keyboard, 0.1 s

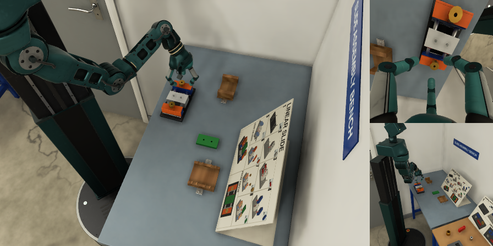R -72 1021 869, 0 100 0, -85 0 53, 60, tips 0 -38 152, 33 19 152, -33 19 152. Base. Camera 1128, -5 84 54, 100 6 0

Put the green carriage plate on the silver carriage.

> d7 r3 s19 q1 z25
